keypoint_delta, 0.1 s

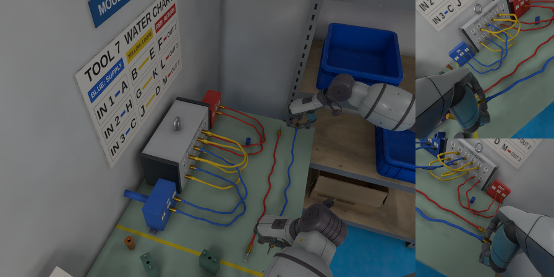R 367 909 916, 1 100 2, -95 0 32, 2, tips 23 41 133, 27 70 135, 9 55 79. L 194 908 406, 7 100 -6, 88 -9 -46, 0, tips 23 -44 133, 27 -73 135, 9 -56 79. Base. Camera 961, 0 73 68, 100 0 0

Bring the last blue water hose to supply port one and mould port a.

R497474494498500506507500503t504515493i502487493m500499500 L493475511507497485517498482t503486494i502512494m500500500 B500500500
